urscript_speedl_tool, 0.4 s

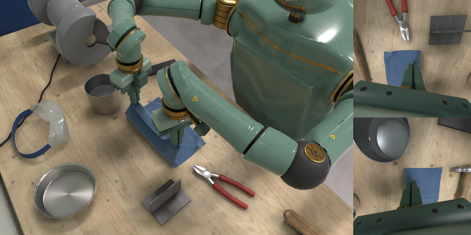R -122 659 610, -1 100 0, 64 1 77, 1. L -1 658 463, -1 100 1, -89 -1 -45, 3. Camera 747, 0 78 63, 100 0 0

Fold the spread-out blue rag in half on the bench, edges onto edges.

speedl(in_tool([-0.038, 0.127, 0.068, 0.01, 0.00, -1.18]), a=5) # right
rq_move(254) # right
speedl(in_tool([-0.032, -0.129, 0.071, 0.00, 0.01, 1.18]), a=5) # left
rq_move(246) # left
